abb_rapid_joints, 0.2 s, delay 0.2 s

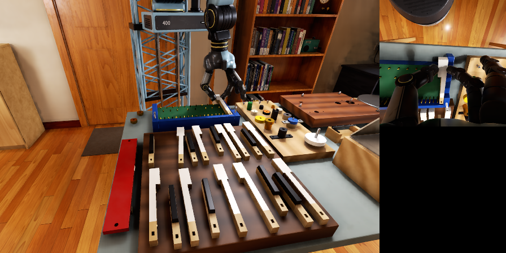R joints 4 42 7 135 -4 3 -70, 493 42 36, 0 8 -100, 24 97 7, 17, tips 0 -21 175, 30 95 176, 0 19 178, -30 95 176. Torso joints 580. Camera 1136 -387 337, -78 37 -51, 42 91 1
MoveAbsJ [3.5,41.8,6.9,135.1,-4.0,3.2,-70.2], vmax, fine, tool0;
g_MoveTo 16.8;
Set_thumb [0.0,-21.4,175.1];
Set_index [30.3,94.6,176.1];
Set_middle [0.0,18.7,177.5];
Set_ring [-30.3,94.6,176.1];
Set_torso [580.4];

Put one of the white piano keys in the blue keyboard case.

g_MoveTo 20.1;
Set_thumb [0.0,-24.0,175.4];
Set_index [30.3,94.2,176.3];
Set_middle [0.0,19.9,177.7];
Set_ring [-30.3,94.2,176.3];
